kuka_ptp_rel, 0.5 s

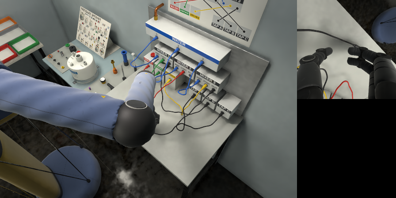R joints 86 60 -122 109 -57 -13 2, 605 -432 896, 0 0 -100, -70 72 0, 44, tips 0 -54 180, 15 13 155, -15 13 156. Torso joints 925. Base. Camera 254 -969 1961, 35 49 -80, 76 -64 -6

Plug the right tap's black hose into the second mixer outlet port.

PTP_REL {A1 0.77, A2 -0.98, A3 -2.64, A4 1.05, A5 1.80, A6 -0.85, A7 -17.04}
GRIP(43.3)
